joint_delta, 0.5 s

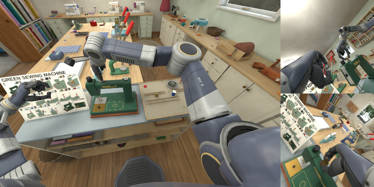R joints -2 102 -88 66 72 -70 49, 567 130 275, 2 1 -100, 92 40 2, 18, tips 16 29 124, 24 61 125, 6 62 125, -10 43 56, -22 42 51. L joints 63 48 -30 59 126 -93 -76, 515 364 273, 46 -79 -41, -23 34 -91, 12, tips 17 -28 106, 17 -66 108, 6 -43 74, -10 -40 66, -21 -39 59. Torso joints 647. Base. Head -11 50. Camera 109 -13 624, 63 -13 -76, -20 -98 0

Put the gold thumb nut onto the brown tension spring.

R425525443456461395727485t502516496i498491497m500492497r500499501l500500500 L500499500499500500498500t500500500i500500500m500499499r500500500l500500499 T501 B500500500
